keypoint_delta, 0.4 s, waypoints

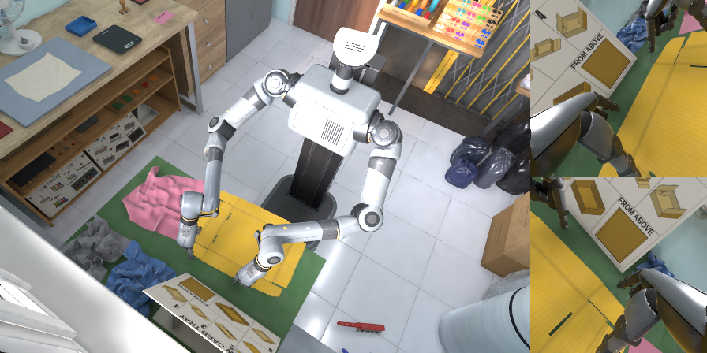R -182 1234 461, 5 98 17, -30 18 -94, 70, tips 17 -13 122, 29 104 124, 6 44 75, -13 40 67. L 39 1232 336, 14 98 11, 81 -18 56, 71, tips 17 13 122, 29 -106 124, 6 -44 75, -13 -40 67. Base. Camera 1274, 7 84 53, 100 -8 0

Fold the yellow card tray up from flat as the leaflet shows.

R519520514499500496501499505t500500500i500501500m500500500r500500500 L515520512503501502496501496t500500500i500499499m500500500r500500500 B500500500
